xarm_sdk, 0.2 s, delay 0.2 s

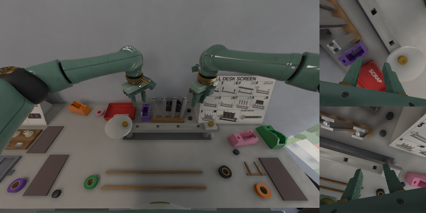R 511 -183 229, -1 -1 -100, 51 -86 0, 42. L 522 100 222, -1 0 -100, -69 72 1, 42. Base. Head 0 47. Camera 146 0 593, 68 0 -73, 0 -100 0
right.set_servo_cartesian([511.0, -183.5, 228.6, 179.9, 0.9, 30.6])
right.set_gripper_position(325)
left.set_servo_cartesian([521.8, 100.4, 221.9, 179.6, -0.1, -136.0])
left.set_gripper_position(325)
base.move(0.0, 0.0, 0.0)
head.move(0.0, 47.0)

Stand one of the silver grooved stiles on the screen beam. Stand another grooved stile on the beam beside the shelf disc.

right.set_servo_cartesian([544.2, -128.8, 242.3, 180.1, 0.6, 62.6])
left.set_servo_cartesian([557.7, 52.4, 238.0, 180.1, 0.3, -104.1])
